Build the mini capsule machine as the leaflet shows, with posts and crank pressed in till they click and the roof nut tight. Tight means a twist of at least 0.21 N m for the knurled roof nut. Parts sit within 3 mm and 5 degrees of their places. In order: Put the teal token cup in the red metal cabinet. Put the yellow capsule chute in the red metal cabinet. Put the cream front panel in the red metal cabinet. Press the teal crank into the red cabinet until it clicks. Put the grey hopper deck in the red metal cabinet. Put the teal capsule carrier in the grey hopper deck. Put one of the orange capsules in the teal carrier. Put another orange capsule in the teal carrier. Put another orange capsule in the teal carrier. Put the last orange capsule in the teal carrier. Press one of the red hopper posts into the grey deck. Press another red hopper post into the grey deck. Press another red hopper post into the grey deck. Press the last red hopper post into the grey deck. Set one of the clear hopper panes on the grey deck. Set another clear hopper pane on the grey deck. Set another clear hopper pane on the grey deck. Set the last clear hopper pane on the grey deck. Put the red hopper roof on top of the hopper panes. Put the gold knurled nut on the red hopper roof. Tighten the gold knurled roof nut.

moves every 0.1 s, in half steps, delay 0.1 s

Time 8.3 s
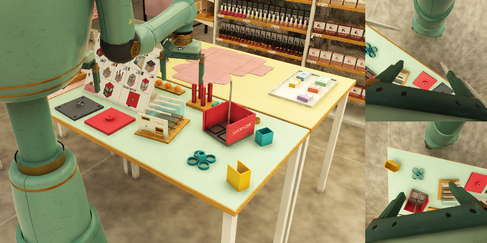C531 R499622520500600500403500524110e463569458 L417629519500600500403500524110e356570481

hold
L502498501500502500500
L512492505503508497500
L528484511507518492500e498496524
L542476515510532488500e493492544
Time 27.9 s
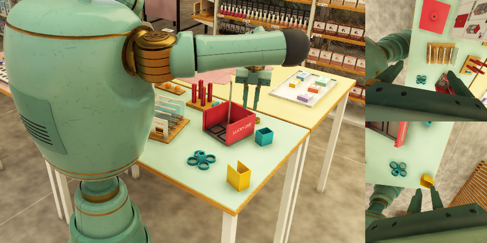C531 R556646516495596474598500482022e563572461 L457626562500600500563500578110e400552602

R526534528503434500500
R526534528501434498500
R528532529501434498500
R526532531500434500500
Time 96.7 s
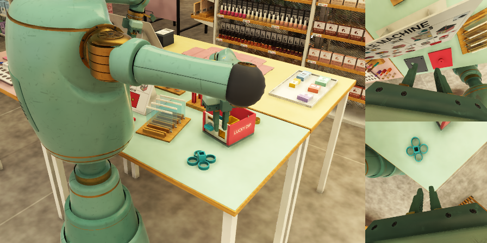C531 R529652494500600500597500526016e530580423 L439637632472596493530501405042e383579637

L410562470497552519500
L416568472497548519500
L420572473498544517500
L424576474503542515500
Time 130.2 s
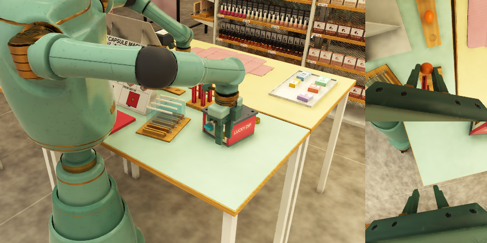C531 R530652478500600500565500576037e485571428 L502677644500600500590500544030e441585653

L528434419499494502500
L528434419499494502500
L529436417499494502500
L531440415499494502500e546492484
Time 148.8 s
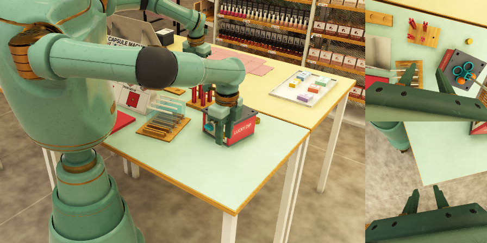C531 R530652478500600500565500576037e485571428 L515650604508599509577500436051e459586645

L446492593496480505500
L446496593496480505500
L445498595497480503500
L442498595497480503500
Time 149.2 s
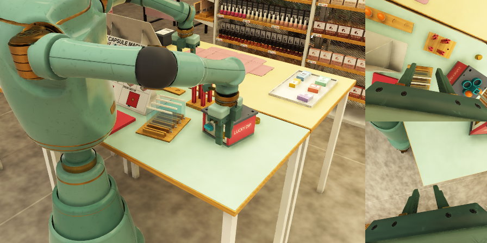C531 R530652478500600500565500576037e485571428 L503649624504600507586500449051e441580654

L443500594497480503500
L445504595497478503500
L446516593496480502500e438484505
L449528590496480502500
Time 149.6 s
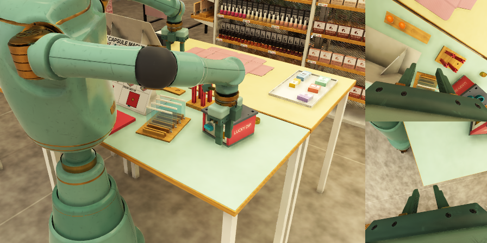C531 R530652478500600500565500576037e485571428 L491649645502600505593500463051e424574656

L450544586497482500500
L452556580499484502500
L457566574499484502500
L461572567497484500500
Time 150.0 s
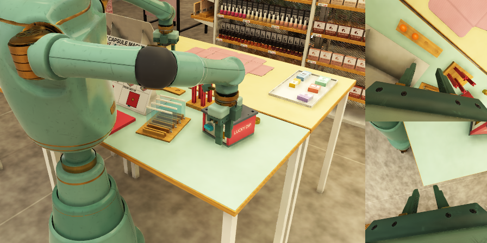C531 R530652478500600500565500576037e485571428 L481660663500600502597500475051e416572656

L462578565498486499500
L465578562500488500500
L470578553500490500500
L477574539500492500500
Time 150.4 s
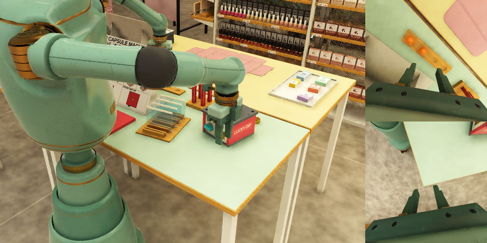C531 R530652478500600500565500576037e485571428 L473677677500600501599500485051e420575657

L486556522500494500500
L495534506
L498518499
L500510497
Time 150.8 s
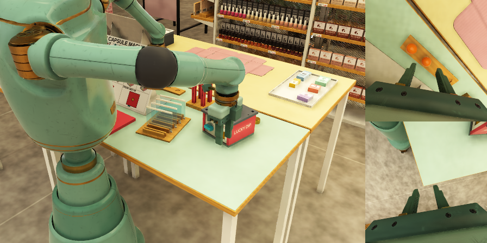C531 R530652478500600500565500576037e485571428 L470688681500600500599501489051e427580656

hold
L500502500
L500500500
hold
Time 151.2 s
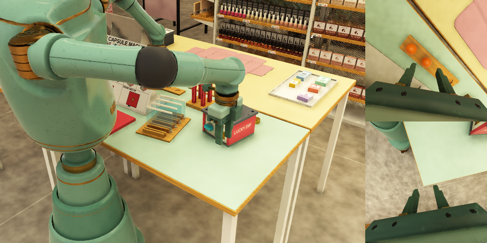C531 R530652478500600500565500576037e485571428 L470689681500600500599500489051e428581656

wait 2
L501512498
L501526498
L500538497
L500542500
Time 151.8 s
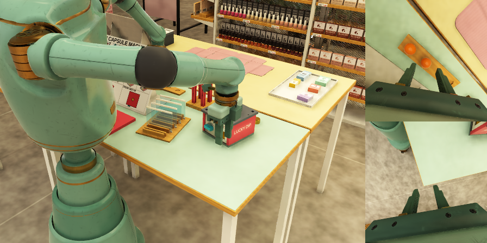C531 R530652478500600500565500576037e485571428 L470692681500600500599500489051e430582656

L500538500
L500526500
L497512500
hold
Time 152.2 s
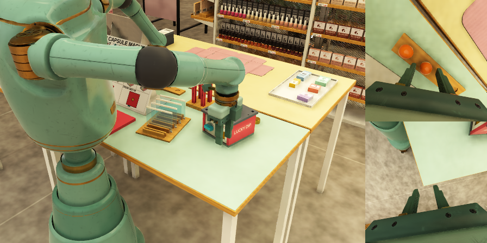C531 R530652478500600500565500576037e485571428 L471700681500600500599500489051e435587654

L500500500
L500500500498502499494
hold
L500498500500500500494
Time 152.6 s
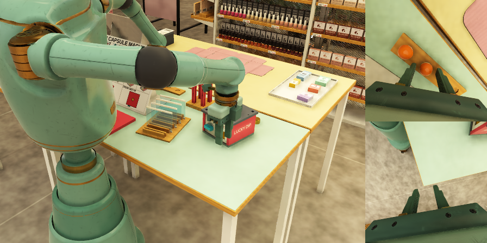C531 R530652478500600500565500576037e485571428 L470700681500600500599500488047e436588654

hold
L500498500500500500494
hold
L500500500500500500494
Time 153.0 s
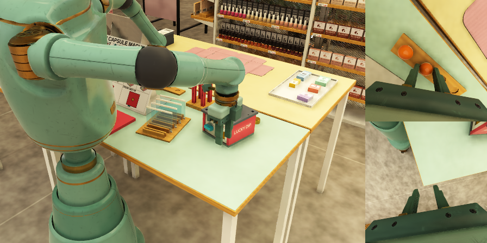C531 R530652478500600500565500576037e485571428 L470700681500600500599500488035e435588654

hold
L498500499500500500494
hold
L498498499500500500494
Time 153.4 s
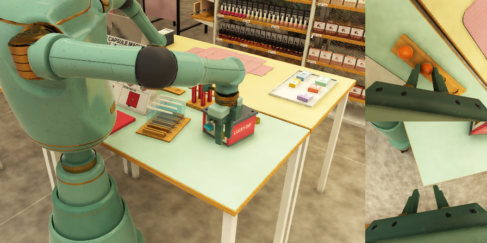C531 R530652478500600500565500576037e485571428 L470700681500600500599500488030e436588654

L500488500
L500476500
L498470499
L498472499
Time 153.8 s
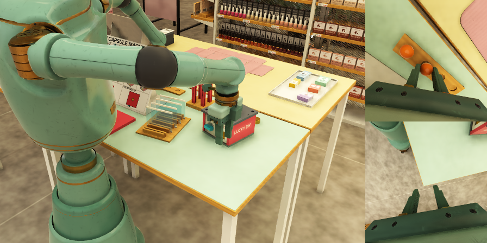C531 R530652478500600500565500576037e485571428 L470697681500600500599500488030e434586655

L499482502
hold
hold
hold
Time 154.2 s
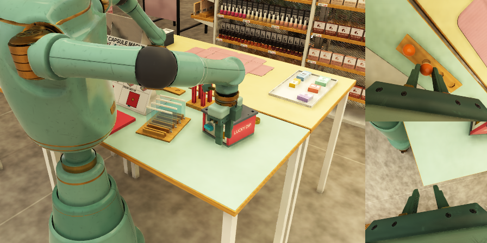C531 R530652478500600500565500576037e485571428 L470694681500600500599500488030e431583655

L505492491500494500500
L515482479500488500500
L531468458500474500500
L546456437500462500500
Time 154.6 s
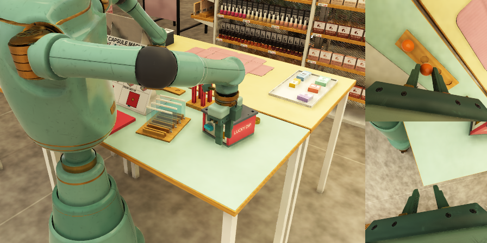C531 R530652478500600500565500576037e485571428 L473691678500600500600500495030e431582656

L554446428500454500500
L558444423500450500500
L558444423499450502500
L559446422497452500500
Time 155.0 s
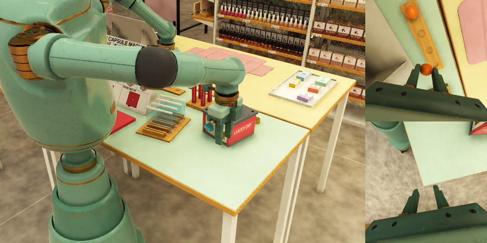C531 R530652478500600500565500576037e485571428 L485680662500600501596500529030e428579656

L561446420497452500500
L559446422499450502500
L557446422500450500500
L557448422500450500500
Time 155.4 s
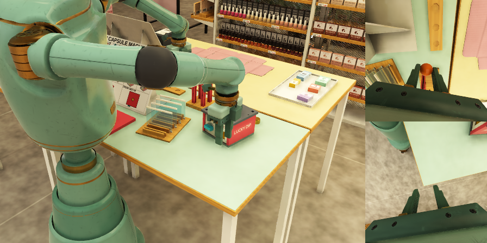C531 R530652478500600500565500576037e485571428 L498668646500600500579500562030e433580655

L561456420499448502500e563502485
L563464417499446502500
L567470413500444500500
L564480410500444500500
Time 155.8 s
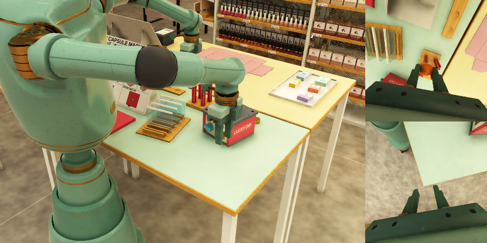C531 R530652478500600500565500576037e485571428 L511659628500600500549500587030e445580652

L566490411500444500500
L566500411498444499500
L566506411498444499500
L564510413500444500500
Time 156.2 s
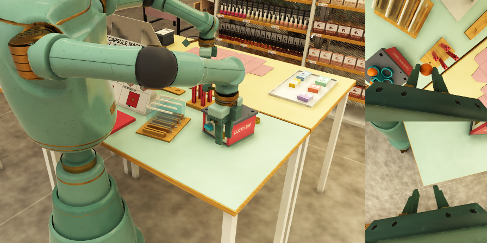C531 R530652478500600500565500576037e485571428 L526658608500600500509500600030e463582643

L566514414501444498500
L567514413500444497500e572504422
L566514414500444497500
L565514416500444497500
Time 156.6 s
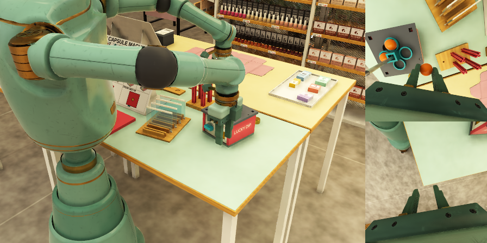C531 R530652478500600500565500576037e485571428 L540661589499600500467500594030e480584628

L558522423500450497500
L545526439498462499500
L527528465498478499500
L511524491500490497500
